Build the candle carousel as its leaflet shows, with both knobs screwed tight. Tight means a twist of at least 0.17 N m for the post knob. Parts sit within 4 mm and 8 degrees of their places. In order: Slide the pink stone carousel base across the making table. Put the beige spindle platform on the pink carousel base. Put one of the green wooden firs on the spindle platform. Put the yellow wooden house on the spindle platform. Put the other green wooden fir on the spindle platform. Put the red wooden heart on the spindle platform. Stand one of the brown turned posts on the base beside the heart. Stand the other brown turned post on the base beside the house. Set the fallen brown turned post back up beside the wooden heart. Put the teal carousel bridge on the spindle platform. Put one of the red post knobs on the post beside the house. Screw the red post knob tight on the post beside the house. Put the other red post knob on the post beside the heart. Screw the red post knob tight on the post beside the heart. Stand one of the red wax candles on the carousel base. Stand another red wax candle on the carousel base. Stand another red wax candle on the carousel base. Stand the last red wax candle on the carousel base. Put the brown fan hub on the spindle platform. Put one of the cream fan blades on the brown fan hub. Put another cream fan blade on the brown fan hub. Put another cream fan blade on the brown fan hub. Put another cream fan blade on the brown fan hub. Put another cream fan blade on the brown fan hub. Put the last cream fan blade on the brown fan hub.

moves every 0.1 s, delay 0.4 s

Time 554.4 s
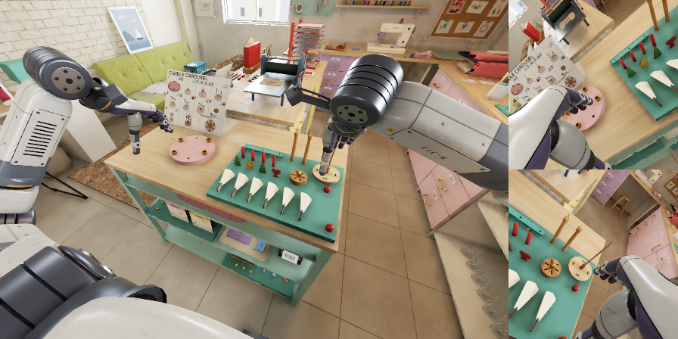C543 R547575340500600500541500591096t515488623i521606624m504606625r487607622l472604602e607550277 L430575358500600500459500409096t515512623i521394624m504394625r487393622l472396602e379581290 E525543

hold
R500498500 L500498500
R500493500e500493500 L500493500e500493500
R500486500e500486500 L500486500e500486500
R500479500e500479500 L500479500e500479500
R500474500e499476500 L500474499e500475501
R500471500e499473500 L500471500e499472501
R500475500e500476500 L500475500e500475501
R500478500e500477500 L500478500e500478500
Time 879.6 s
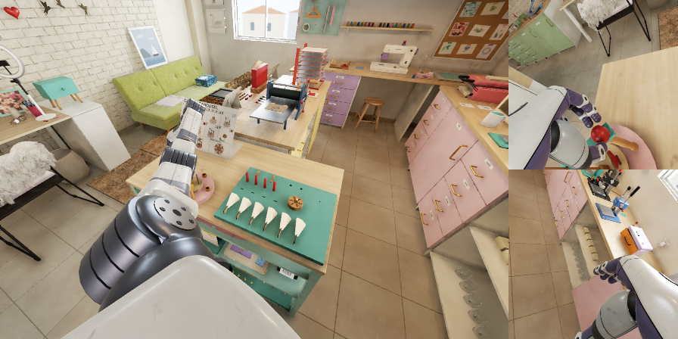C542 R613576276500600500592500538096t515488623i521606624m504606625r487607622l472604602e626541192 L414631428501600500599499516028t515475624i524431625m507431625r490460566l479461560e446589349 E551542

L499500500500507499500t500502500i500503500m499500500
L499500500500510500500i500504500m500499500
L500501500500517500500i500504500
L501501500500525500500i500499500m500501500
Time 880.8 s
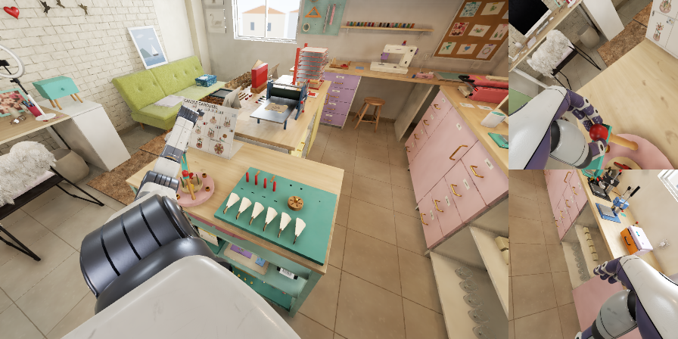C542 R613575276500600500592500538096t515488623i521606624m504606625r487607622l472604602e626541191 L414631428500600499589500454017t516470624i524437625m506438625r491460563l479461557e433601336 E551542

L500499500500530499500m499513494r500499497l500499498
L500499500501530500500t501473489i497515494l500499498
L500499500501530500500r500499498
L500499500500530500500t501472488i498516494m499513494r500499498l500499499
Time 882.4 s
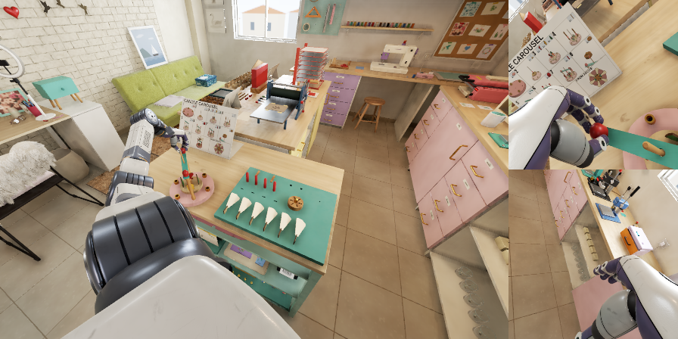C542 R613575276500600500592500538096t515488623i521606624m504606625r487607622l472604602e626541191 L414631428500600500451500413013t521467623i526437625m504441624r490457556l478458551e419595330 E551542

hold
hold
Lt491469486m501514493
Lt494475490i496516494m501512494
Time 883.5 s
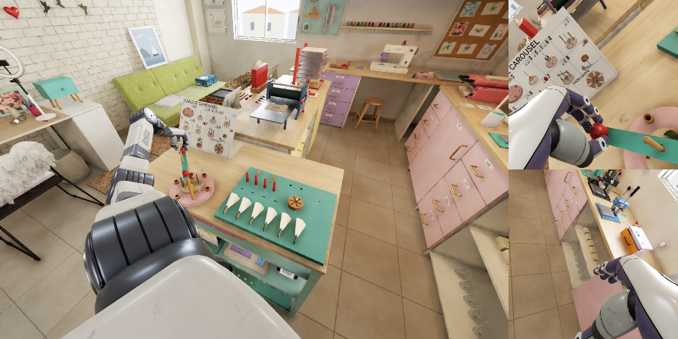C542 R613576276500600500592500538096t515488623i521606624m504606625r487607622l472604602e626541191 L414631428500600500450500413016t521469623i525435625m504439624r489457556l478458551e419594331 E551542

L501500501500446501500t497502501i499500500l500501503
L501500501500446501500r500500502l500500502
L500500501500446501500
L500500501500446500500r500500502l501500502
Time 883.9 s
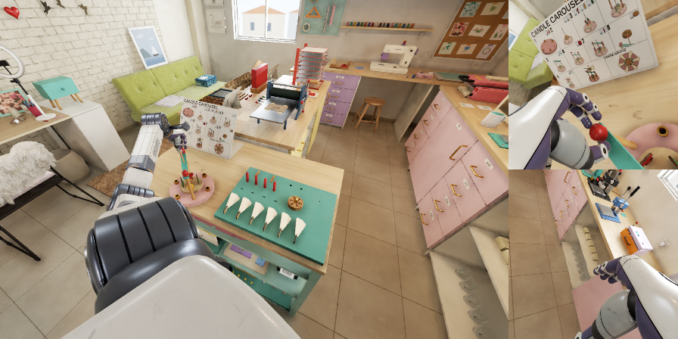C542 R613575276500600500592500538096t515488623i521606624m504606625r487607622l472604602e626541192 L414631428501600499510499401033t519477624i525428625m505430624r490459559l478460553e419602325 E551542

L499500500499446500500r500500502
L500499500499451500500r500500502l501500502
L500499499499458501500r500500502
L500500499499464501500t499500500
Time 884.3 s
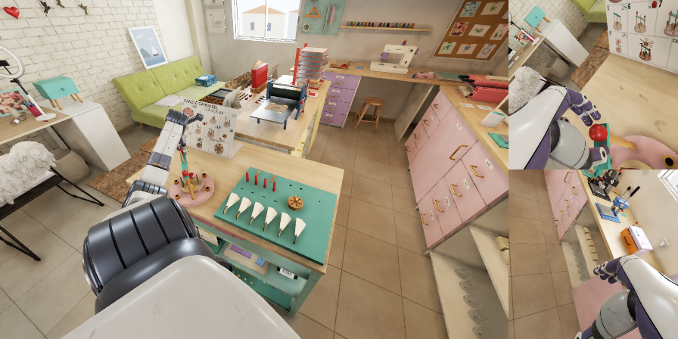C542 R613576276500600500592500538096t515488623i521606624m504606625r487607622l472604602e626541192 L414631428501600500575500434036t516479625i524428625m506428625r490459562l478460556e427603331 E551542

L499499499499476500500l500500501
L499499499499490500500
hold
hold
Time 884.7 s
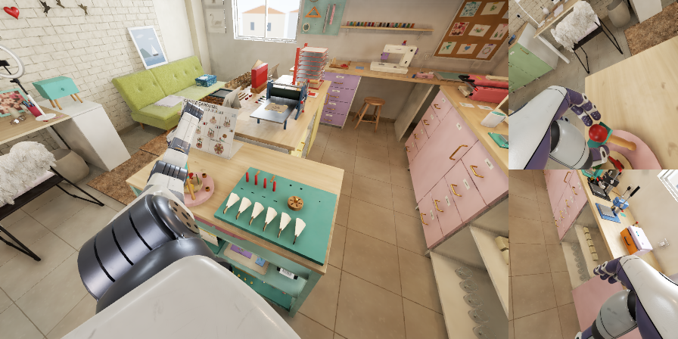C542 R613576276500600500592500538096t515488623i521606624m504606625r487607622l472604602e626541191 L414631428501600501600499495036t516479625i524428625m506428625r490459565l479460559e440595344 E551542

hold
L500501501500501500500t500494500i500504500m500505500
L500501501500502500500
L500501501500503500500t500494500i500504500m500505500
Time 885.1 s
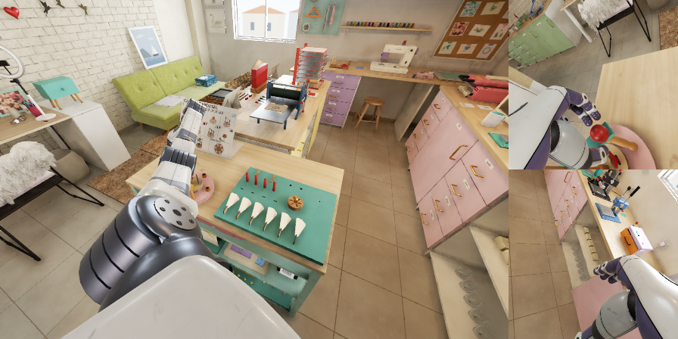C542 R613576276500600500592500538096t515488623i521606624m504606625r487607622l472604602e626541191 L414631428500600500599500516036t515479625i524428625m506428625r490459566l478461560e446589349 E551542

L500501500500505500500t500495500i500504500m500505500e492504495
L500501500500507500500t500495500i500504500m500505500
L499500500500510500500t500495500i500505500m500505500
L499500500500514500500t500500499i500505500m500500499
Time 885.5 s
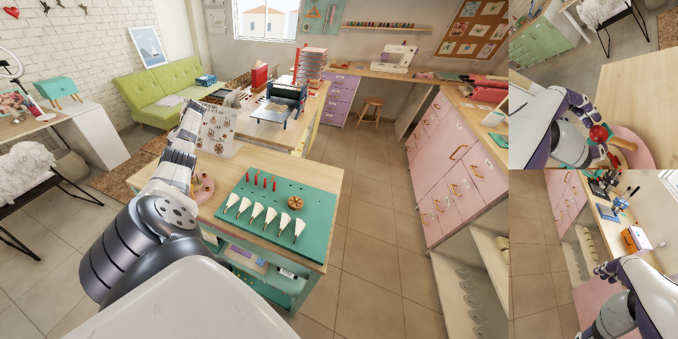C542 R613576276500600500592500538096t515488623i521606624m504606625r487607622l472604602e626541191 L414631428500600500599500514027t515474625i524431625m506432625r490459566l478461560e445589349 E551542

L500500500500519500500t500501499i500505500m500500499
L500500500500522500500t500491497i499502499m500505498
L500499499500523499500t502476493i498507497m500512496r500500498l501500498
L500499499500523499500t503469489i498511496m499514495r500500497
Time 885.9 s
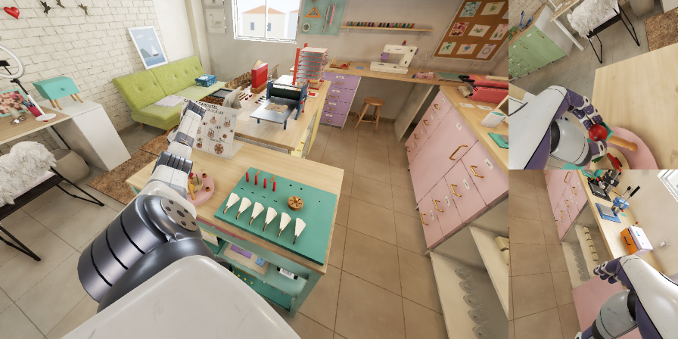C542 R613576276500600500592500538096t515488623i521606624m504606625r487607622l472604602e626541191 L414632428500600500600500503020t515471625i524436625m506436626r490459566l478461560e442591347 E551542

L500499500501523500500t501472489i498512496m499514494l501500497
L500499500501522500500t499470487i498515495m499516493r500500497
L500499500500522500500t498467485i497517494m500517492r500500497l501500498
L500499500500523500500t498465483i497518492m501519490l500500498
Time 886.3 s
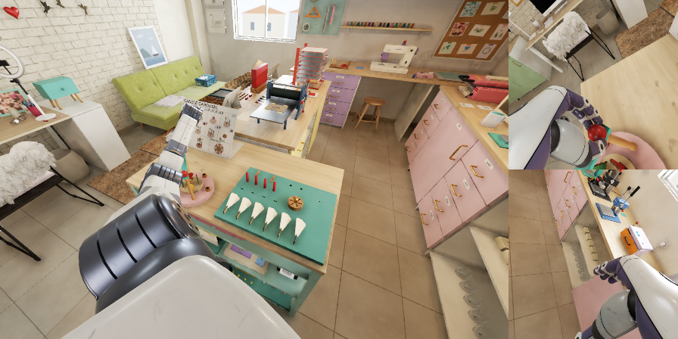C542 R613576276500600500592500538096t515488623i521606624m504606625r487607622l472604602e626541191 L414632428500600500596499474016t518469624i524438625m506437625r490459565l479460558e435597340 E551542

L500499500500522500500t496466483r500500497l500500498
L499499500500517500500t494466483i496519492l500500498
L500498501501512500500t492465483m499517491r500499497l500499498
L501498501501509499500
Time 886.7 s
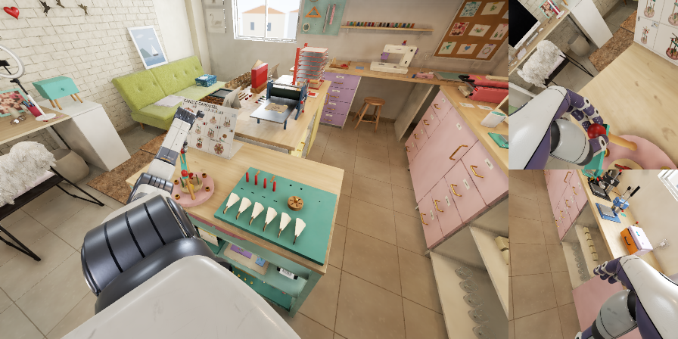C542 R613576276500600500592500538096t515488623i521606624m504606625r487607622l472604602e626541191 L414632428500600500584500445013t522466624i524438625m504439625r490460561l479460556e429601334 E551542

L501498501501508499500t489465483r500499498l500499498
L500499500500507499500
L500499499500500500500t488466483r500499499l500499499
hold
